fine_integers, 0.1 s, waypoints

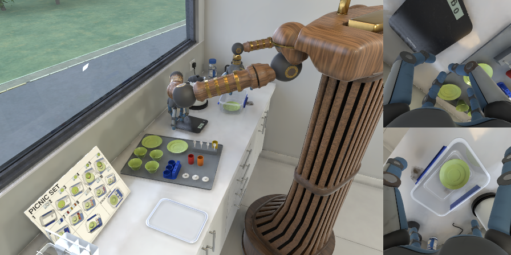R 737 -108 166, 0 0 -100, 81 59 0, 195, tips 0 -122 172, 146 0 158, 0 122 173, -146 0 157. L 689 415 119, 0 0 -100, -77 -64 0, 13, tips 0 17 179, 52 0 178, 0 -15 179, -102 0 179. Base. Camera -592 1204 1102, 67 -47 -57, -58 -81 -2
73711,-10811,16638,-14282,-27980,-18,19540,0,-12204,17209,14585,-11,15760,-3,12195,17287,-14621,-15,15736,68924,41513,11870,-28455,13278,44,1265,0,1734,17881,5165,49,17846,14,-1491,17900,-10228,21,17887,0,0,0

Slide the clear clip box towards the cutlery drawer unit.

73949,-10785,13184,-14279,-27980,-8,19540,0,-12205,17205,14587,-12,15755,-3,12235,17267,-14534,-17,15815,68933,41514,11858,-28455,13279,42,1252,0,1657,17859,5249,-26,17932,6,-1502,17899,-10265,21,17877,16,-21,-2
